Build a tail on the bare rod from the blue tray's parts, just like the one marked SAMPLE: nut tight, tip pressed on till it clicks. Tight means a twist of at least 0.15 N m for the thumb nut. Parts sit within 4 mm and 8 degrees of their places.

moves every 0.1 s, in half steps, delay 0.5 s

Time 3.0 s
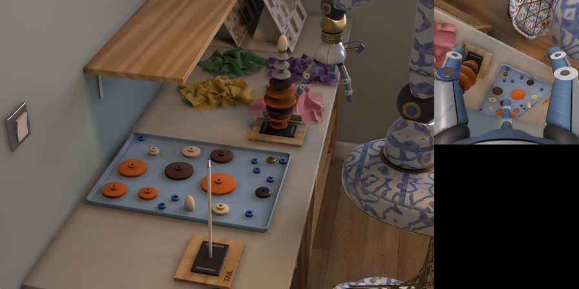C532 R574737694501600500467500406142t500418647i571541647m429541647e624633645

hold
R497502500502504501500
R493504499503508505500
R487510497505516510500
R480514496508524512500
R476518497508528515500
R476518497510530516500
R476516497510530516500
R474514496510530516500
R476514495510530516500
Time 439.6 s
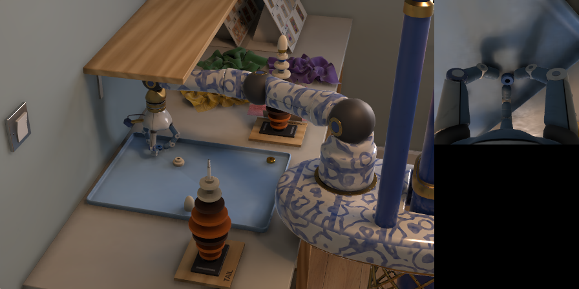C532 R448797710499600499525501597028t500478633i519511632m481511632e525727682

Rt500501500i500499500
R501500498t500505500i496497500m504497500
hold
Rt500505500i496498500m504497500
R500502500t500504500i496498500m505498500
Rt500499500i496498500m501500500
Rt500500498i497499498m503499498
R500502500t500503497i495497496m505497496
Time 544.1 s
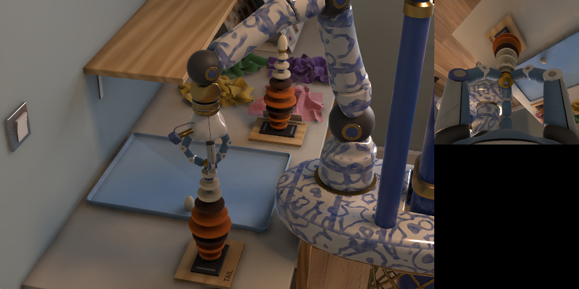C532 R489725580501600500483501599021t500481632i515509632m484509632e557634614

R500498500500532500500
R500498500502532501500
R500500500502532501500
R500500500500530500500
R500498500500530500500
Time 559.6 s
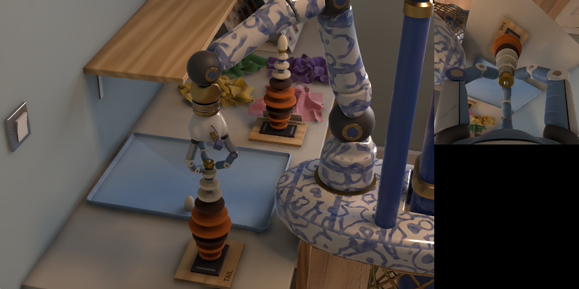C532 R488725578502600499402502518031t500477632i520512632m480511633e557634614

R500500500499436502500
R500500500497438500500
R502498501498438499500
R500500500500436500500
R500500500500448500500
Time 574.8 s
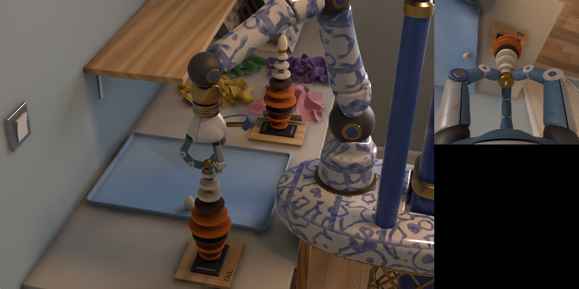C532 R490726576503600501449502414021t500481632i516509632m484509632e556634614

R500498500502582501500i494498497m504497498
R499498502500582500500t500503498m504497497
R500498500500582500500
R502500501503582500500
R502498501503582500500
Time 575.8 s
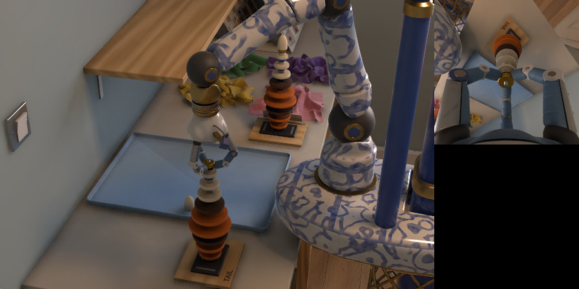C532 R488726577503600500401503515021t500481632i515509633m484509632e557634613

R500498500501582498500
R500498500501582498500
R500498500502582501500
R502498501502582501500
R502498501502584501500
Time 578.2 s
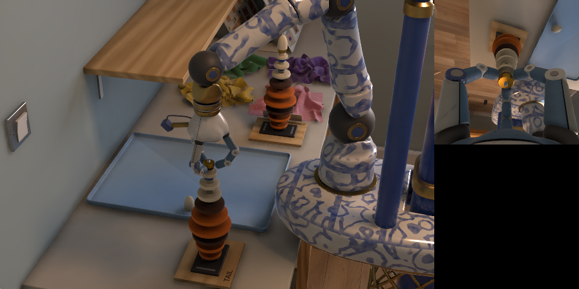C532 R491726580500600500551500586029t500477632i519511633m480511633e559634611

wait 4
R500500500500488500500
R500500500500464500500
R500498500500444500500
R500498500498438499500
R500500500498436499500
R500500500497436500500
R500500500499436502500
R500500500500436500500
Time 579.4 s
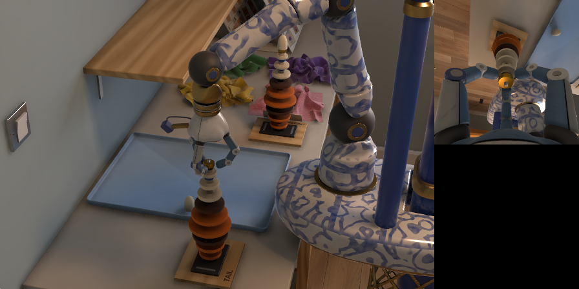C532 R491726580500600500536500593031t500477632i520512633m480511633e559634611

R499500502500436500500
R499500502498438499500
R500498500498438499500
R500500500498436499500
R500500500500436500500
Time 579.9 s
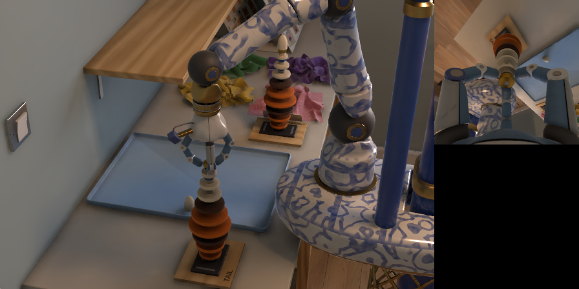C532 R490726579500600499484501599031t500477632i520512633m480512633e558634612

R500500500499436502500
R501500498497436500500
R500500500498436499500
R500500500500438500500
R500500500500438500500
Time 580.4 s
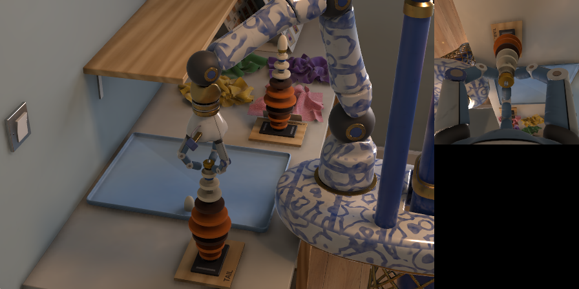C532 R489726579502600499428502570031t500477632i520512633m480512633e557634612

R500500500500436500500
R500500500498436499500
R500498500498436499500
R500498500498436499500
R500500500500436500500
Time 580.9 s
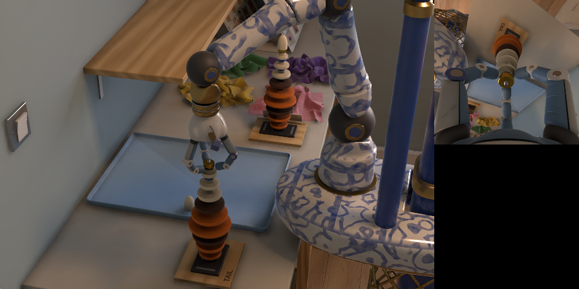C532 R488726578503600499403503525031t500477632i520512633m480512633e557634612

R500500500499436502500
R502500501499438502500
R502500501498438499500
R500500500498436499500
R500498500500448500500
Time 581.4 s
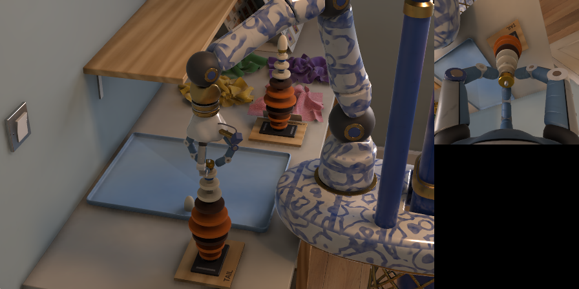C532 R489726577504600500406503467031t500477632i520512633m480512633e557634613

R499498502500472500500
R500500500
hold
hold
hold
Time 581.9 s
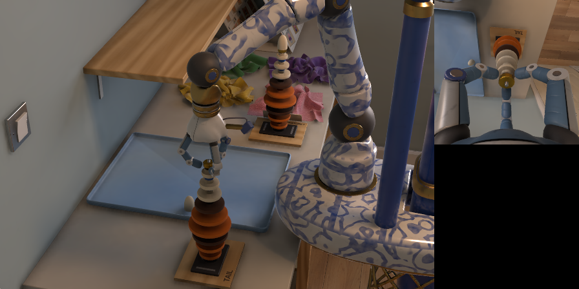C532 R489726576503600500439502421031t500477632i520512633m480512633e557634613

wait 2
Rt500506500i495497499m504498500
hold
Ri496497500m504498500
Rt500499500m504498500
Ri499499499m501499499
Rt500501498i496498497m504498497
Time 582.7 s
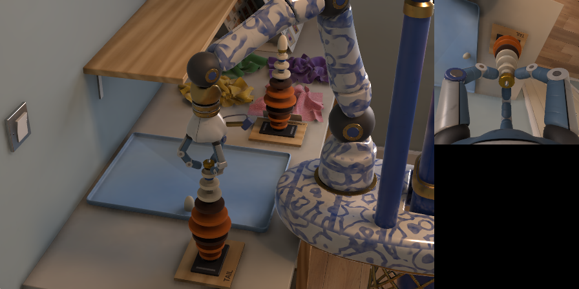C532 R490726576503600501449502414031t500477632i520512633m480512633e556634613

Rt500503499i495497497m504498497
Rt500502499i496498498
Ri497498498
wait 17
R502498501500516500500
R500498500502546501500
R500498500502572501500m503498498
R500500500502582501500t500502499i496499498
R500500500500582500500m503497498
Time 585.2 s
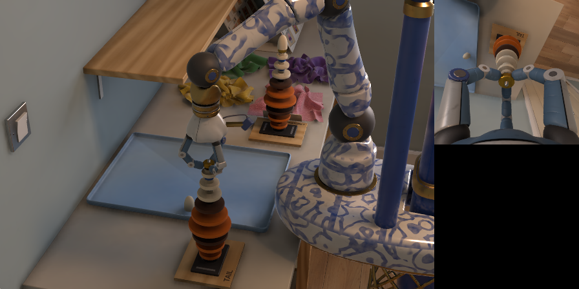C532 R490726576503600501449502414022t500481632i516509632m484509632e556634613

R502498501500582500500i495498497m504497497
R502498501502582501500t500503498
R500500500503582500500
R500498500500582500500
R500498500500582500500t500502499m504496497
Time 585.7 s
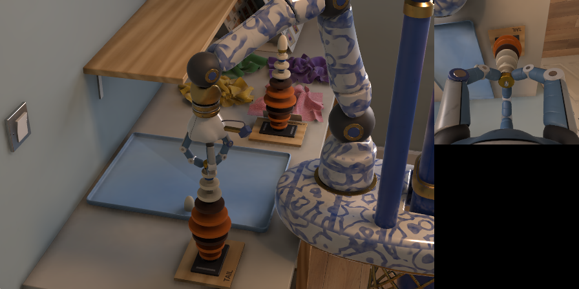C532 R489726576503600500417503444022t500481632i516509632m484510632e557634613

R502498501502582501500
R500498500503582500500
R500498500502582501500i495499498
R500498500500582500500
R502498501500582500500
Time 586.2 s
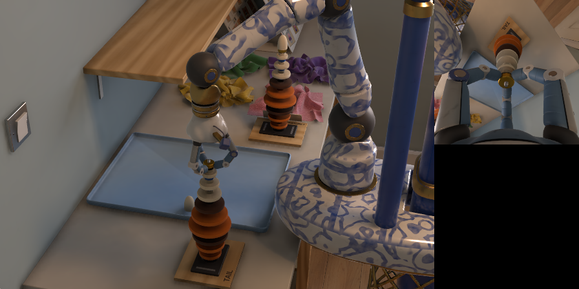C532 R488726578503600499403503522021t500481631i516509632m484510632e557634612

R500500500502582501500
R500498500502582501500
R500498500503582500500
R500498500501582498500
R500498500500584500500
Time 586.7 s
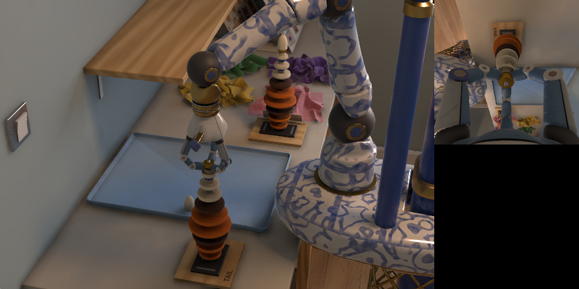C532 R489726579502600498444502583021t500481632i516509632m484509632e558634612

R502498501502582501500
R500498500502566501500
R500500500500536500500
R500500500500512500500i497498498m504498498
Rt500502499i498499499m503499498
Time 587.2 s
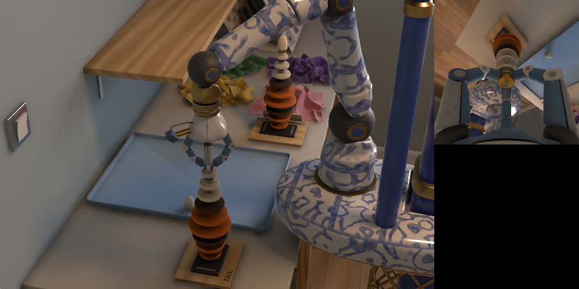C532 R490726580501600499507501600021t500481632i515509632m483509632e558634611

R500498500
R500500500t500501500i499499499m502499499
Rt500501500i499500500m500499500
Rt500499500i501500500m499500500
Rt500498500i501501500m498500500
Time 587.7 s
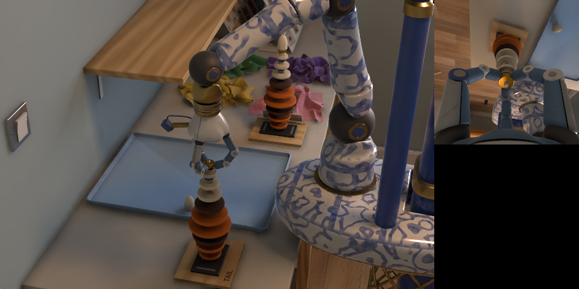C532 R491726580500600499551501586021t500481632i515509632m483509632e559634611

Rt500497500i502501500m498501500
Rt500497500i502501500m498501500
Ri503502500
Rm499501500
Ri502501500m499501500
Rm499501500
Rt500499501
hold
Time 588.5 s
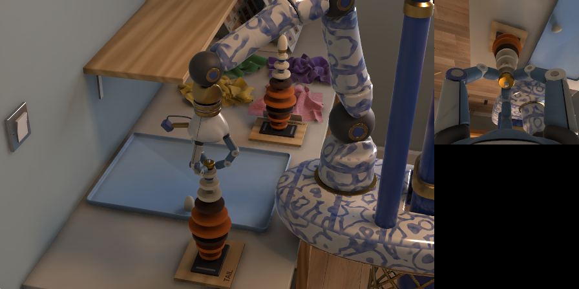C532 R491726580500600499551501586028t500477632i518511632m481510632e559634611

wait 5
R500500500500490500500
R500500500500464500500
R500498500498444499500
R500498500498436499500
R499500502497436500500
R499500502499436502500
R500500500500438500500
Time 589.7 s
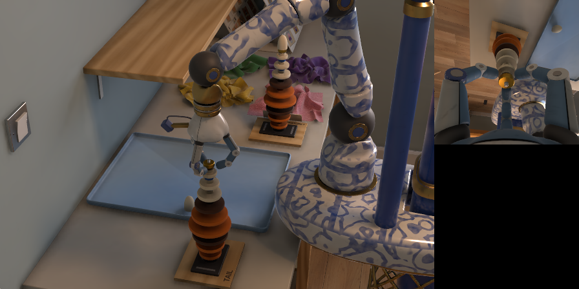C532 R491726580500600499549501587031t500476633i520512632m479511633e559634611

R500500500500438500500
R500500500498436499500
R502500501498436499500
R500500500498436499500
R500500500499436502500
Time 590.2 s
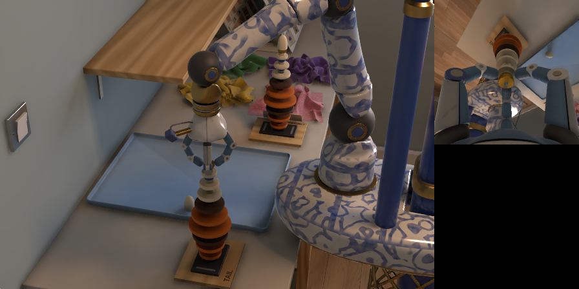C532 R490726580500600498496502600031t500476633i520512632m479511633e558634611

R500498500499436502500
R500498500498436499500
R500500500498436499500
R500502500500438500500
R500500500500438500500
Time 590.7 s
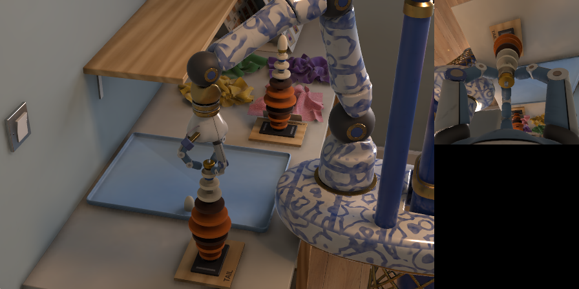C532 R489726579502600498442503581031t500476633i520512632m479511633e558634612

R500500500500436500500
R500500500498436499500
R500498500498436499500
R500498500498436499500
R500500500499436502500
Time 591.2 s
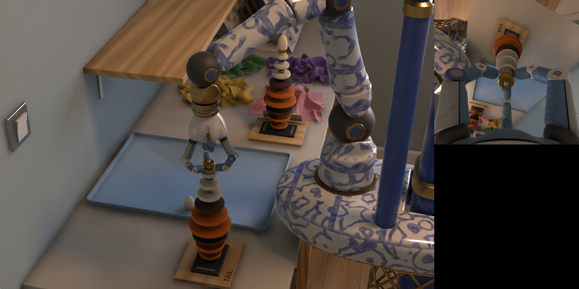C532 R488726578503600499405503531031t500476633i520512632m479511633e557634612

R500500500499438502500
R500500500500438500500
R500500500498436499500
R500500500498436499500
R500498500500436500500
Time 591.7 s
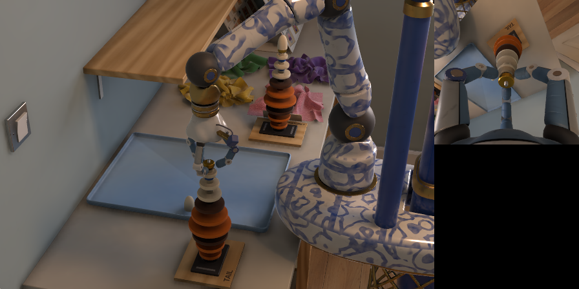C532 R488726577504600500402504479031t500476633i520512632m479511633e556634612

R500500500500448500500
R502500501500472500500
hold
hold
hold
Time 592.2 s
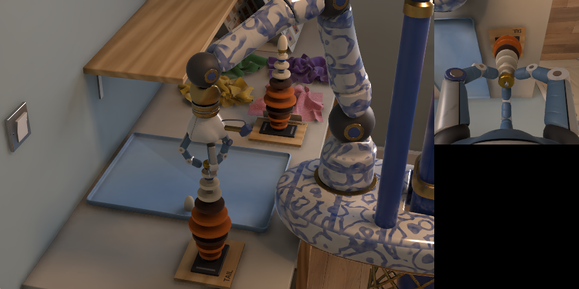C532 R489726576504600501434503425031t500476633i520512632m479511633e556634613

R499500502
hold
hold
hold
Rt500506500i496497500m504498500
hold
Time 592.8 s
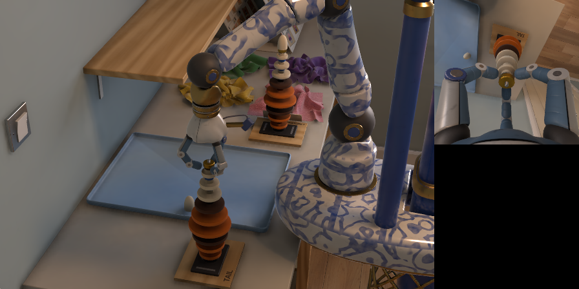C532 R490726576503600501449503414031t500476633i520512632m479511633e556634613

Rm504498500
Rt500504500m504498500
Rt500499500m501500500
Rt500500498i497498498m503498498
Rt500501498i496498498m504498497
hold
Ri496498498
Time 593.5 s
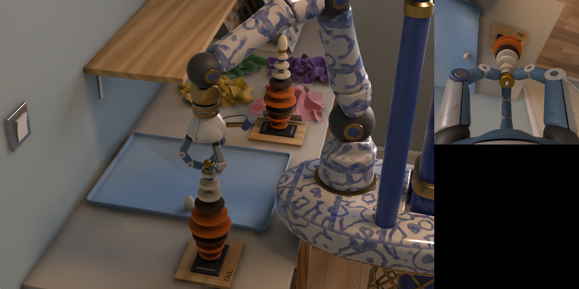C532 R490726576503600501449503414023t500481633i517510633m483510633e556634613

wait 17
R500498500500516500500
R500498500500546500500
R502498501500572500500m503498498
R502498501502582501500
R502498501502582501500t500502499i495498498m504497498
R500500500502582501500i495498497m504497497
R500500500500582500500t500503498i494498497
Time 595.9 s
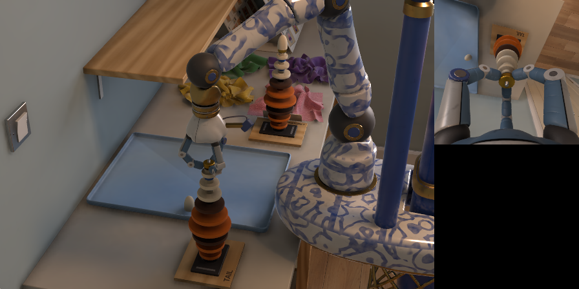C532 R489726576504600501442503419022t500481632i517509632m484509632e556634613

R500498500500582500500
R500498500500582500500
R500498500503582500500
R500498500503582500500
R500500500502582501500
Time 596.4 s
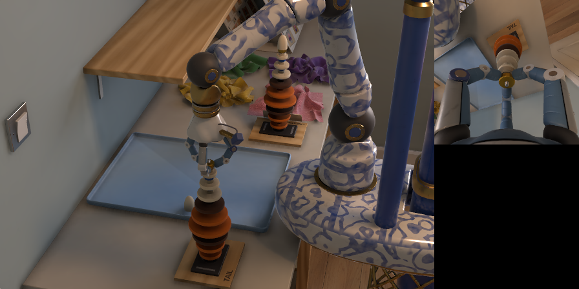C532 R489726577503600500402503478021t500481632i517509632m484509632e557634612

R502498501500582500500
R500498500500582500500
R500498500502582501500
R500498500502582501500
R500498500501582498500
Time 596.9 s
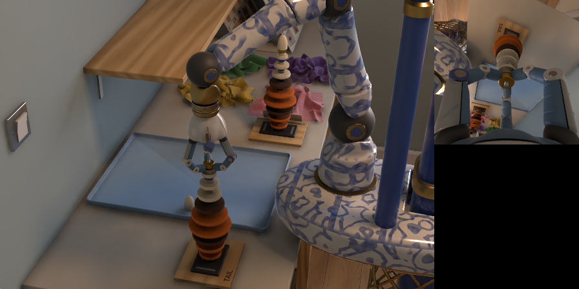C532 R489726578502600499418503557021t500482632i516509632m484509632e557634612

R500498500501582498500
R500500500502582501500
R500498500502584501500
R500498500502584501500
R500500500500566500500
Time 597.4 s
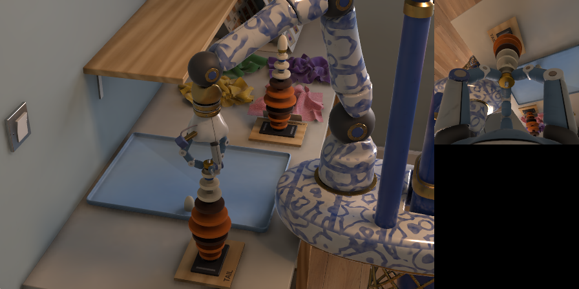C532 R489726579501600498471502596021t500482632i516509632m484509632e558634611

R500498500500536500500
Rt500502499i496499498m504498498
Rt500501499i496500498m503498498
hold
R500500500500500500500t500501500i498500499m502499499
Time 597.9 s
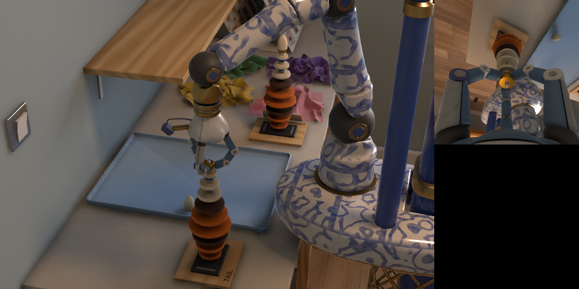C532 R491726579500600499543501590021t500482632i516509632m484509632e559634611

Rt500501500i500499500m501500500
Rt500499500i501500500m499500500
Rt500498500i501500500m499501500
Rt500497500i502501500m498501500
Rt500497500i502502500m497502500
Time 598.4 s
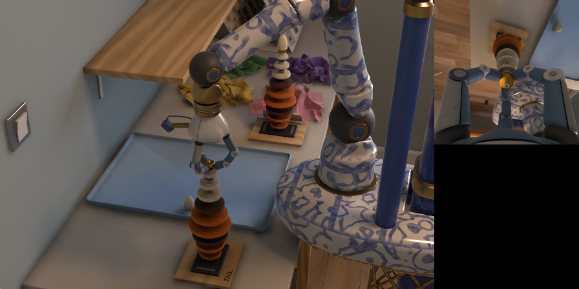C532 R491726579500600499552501586022t500481632i516510632m484509632e559634611

Ri502502500
Ri502501500
Rt500499500
hold
Rt500499501i501501500
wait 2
